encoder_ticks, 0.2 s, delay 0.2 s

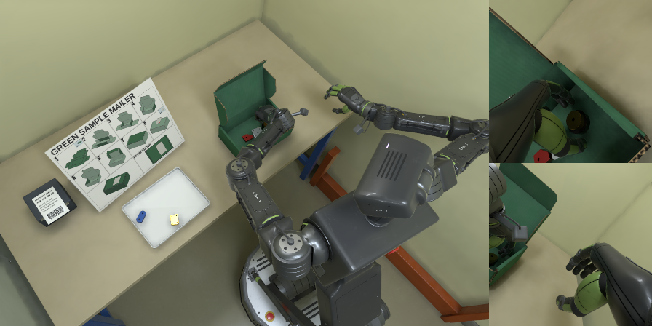R joints 35 84 -54 130 6 -34 77, 475 -287 188, 51 11 -85, 83 19 52, 45, tips 15 17 125, 21 77 125, 4 77 125, -13 77 121, -27 80 110. L joints 67 -2 -87 61 32 -65 69, 582 -87 28, 2 1 -100, -99 11 -2, 61, tips 15 -8 124, 24 -83 125, 6 -85 125, -10 -41 61, -22 -39 56. Torso joints 439. Base. Camera -32 475 1280, 35 -28 -89, -48 -87 8
2445,3007,1432,3530,2113,1667,2929,45,15,17,125,21,77,125,4,77,125,-13,77,121,-27,80,110,2805,2030,1055,2747,2411,1313,2827,61,15,-8,124,24,-83,125,6,-85,125,-10,-41,61,-22,-39,56,439,0,0,2048

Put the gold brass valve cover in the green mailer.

2446,3007,1432,3531,2113,1666,2929,46,15,17,125,21,77,125,4,76,126,-13,77,121,-27,80,110,2830,2043,1076,2788,2428,1272,2818,56,15,-11,124,24,-83,125,6,-82,126,-10,-42,65,-21,-40,59,439,0,0,2048
